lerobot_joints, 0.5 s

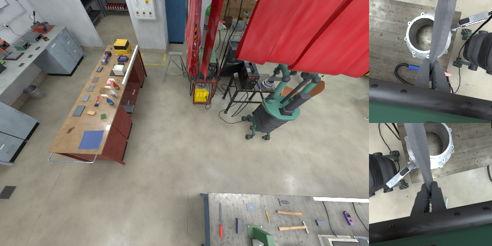R joints 70 5 80 95 5 72 -83, 461 -115 300, 18 19 -96, 98 0 19, 7. L joints 44 2 53 94 8 72 -85, 463 104 301, 19 -20 -96, -98 1 -19, 7. Torso joints 531. Base. Camera -1297 1590 1745, 48 0 -88, 3 -100 2
{"right_j1.pos": 70.3, "right_j2.pos": 4.9, "right_j3.pos": 79.8, "right_j4.pos": 94.6, "right_j5.pos": 4.8, "right_j6.pos": 72.2, "right_j7.pos": -83.1, "right_grip.pos": 6, "left_j1.pos": 44.5, "left_j2.pos": 2.4, "left_j3.pos": 53.0, "left_j4.pos": 94.0, "left_j5.pos": 8.3, "left_j6.pos": 72.2, "left_j7.pos": -85.0, "left_grip.pos": 7, "t1.pos": 531.4, "forward.pos": 0.0, "left.pos": 0.0, "turn_left.pos": 0.0}

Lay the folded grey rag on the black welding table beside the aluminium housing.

{"right_j1.pos": 40.2, "right_j2.pos": 24.1, "right_j3.pos": 66.5, "right_j4.pos": 82.1, "right_j5.pos": -17.4, "right_j6.pos": 67.7, "right_j7.pos": -67.4, "right_grip.pos": 5, "left_j1.pos": 35.8, "left_j2.pos": 18.0, "left_j3.pos": 50.5, "left_j4.pos": 82.2, "left_j5.pos": -8.3, "left_j6.pos": 67.9, "left_j7.pos": -78.8, "left_grip.pos": 5, "t1.pos": 531.4, "forward.pos": 0.2, "left.pos": 0.1, "turn_left.pos": 0.0}
